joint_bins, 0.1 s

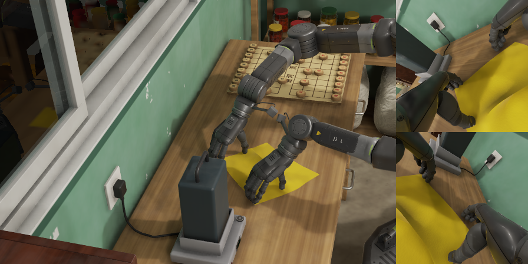R joints 80 57 -76 86 66 -50 21, 623 -330 14, 2 0 -100, 98 21 2, 86, tips 14 -9 122, 21 93 125, 4 92 125, -12 93 122, -28 94 107. L joints 86 -9 -84 58 40 -70 65, 618 -149 14, 2 -1 -100, -99 14 -2, 82, tips 16 4 123, 21 -93 125, 4 -93 125, -13 -93 122, -28 -94 107. Torso joints 169. Camera 1343 969 1153, -35 -74 -57, -88 47 -7

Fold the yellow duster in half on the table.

128 127 128 126 128 128 127 177 128 129 128 128 128 128 128 128 128 128 128 128 128 128 128 128 127 128 126 128 129 127 213 128 128 128 128 128 128 128 128 128 128 128 128 128 128 128 128
